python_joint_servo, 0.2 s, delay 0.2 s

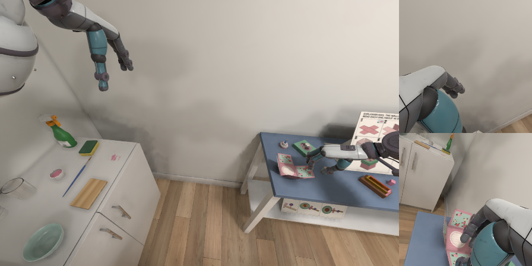R joints 29 63 -6 93 102 -73 -60, 602 -490 98, 0 12 -99, 48 87 11, 28, tips 21 34 153, 30 82 154, 6 82 154. L joints 86 54 -26 125 67 -113 47, 601 291 494, 0 0 -100, -100 0 0, 119, tips 21 14 152, 30 -130 154, 6 -130 154. Torso joints 495. Base. Camera 189 8 666, 72 6 -69, 9 -100 0
right.servo_j([0.514, 1.100, -0.108, 1.618, 1.774, -1.274, -1.039])
right.gripper.move(0.028)
right.move_thumb(0.021, 0.034, 0.153)
right.move_index(0.030, 0.082, 0.154)
right.move_middle(0.006, 0.082, 0.154)
left.servo_j([1.497, 0.942, -0.450, 2.176, 1.163, -1.967, 0.814])
left.gripper.move(0.119)
left.move_thumb(0.021, 0.014, 0.152)
left.move_index(0.030, -0.130, 0.154)
left.move_middle(0.006, -0.130, 0.154)
torso.move(0.495)
base.move(0.000, 0.000, 0.000)

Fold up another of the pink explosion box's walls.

right.servo_j([0.744, 0.886, -0.119, 1.100, 2.066, -1.696, -1.629])
right.move_thumb(0.021, 0.033, 0.153)
left.servo_j([1.496, 0.944, -0.449, 2.177, 1.165, -1.966, 0.814])
